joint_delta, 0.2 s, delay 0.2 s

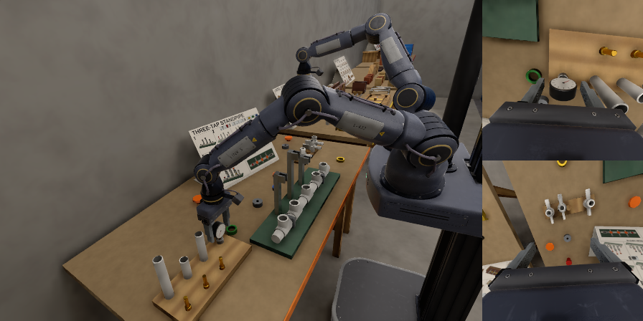R joints 27 32 24 76 -33 75 16, 522 -359 282, 0 0 -100, 23 97 0, 110. L joints 22 58 -6 60 -16 54 -23, 570 438 72, 0 0 -100, 11 99 0, 72. Torso joints 593. Base. Camera 173 936 628, 45 -77 -45, -88 -46 -9

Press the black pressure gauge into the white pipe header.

L500500500500500500500468
